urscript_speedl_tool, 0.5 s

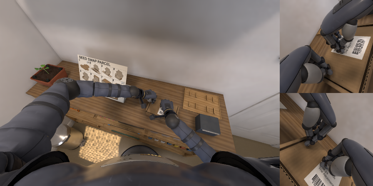R 161 651 320, 4 96 29, 3 -29 96, 0, tips 15 58 118, 21 45 123, 5 48 123, -12 51 122, -27 53 110. L 94 649 357, 18 98 -1, -90 16 -41, 0, tips 13 -57 118, 21 -44 122, 4 -51 125, -13 -51 121, -28 -53 109. Base. Head 0 56. Camera 1548, 0 83 56, 100 0 0

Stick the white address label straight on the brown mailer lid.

speedl(in_tool([-0.007, 0.018, 0.006, 0.00, 0.00, 0.00]), a=5) # right
rq_move(255) # right
set_thumb([0.000, 0.000, 0.000]) # right
set_index([0.000, 0.000, 0.000]) # right
set_middle([0.000, 0.000, 0.000]) # right
set_ring([0.000, 0.000, 0.000]) # right
set_little([0.000, 0.000, 0.000]) # right
speedl(in_tool([0.000, 0.000, 0.000, 0.00, 0.00, 0.00]), a=5) # left
rq_move(255) # left
set_thumb([0.000, 0.000, 0.000]) # left
set_index([0.000, 0.000, 0.000]) # left
set_middle([0.000, 0.000, 0.000]) # left
set_ring([0.000, 0.000, 0.000]) # left
set_little([0.000, 0.000, 0.000]) # left
set_base([0.000, 0.000, 0.000])
set_head([0.00, 0.00])
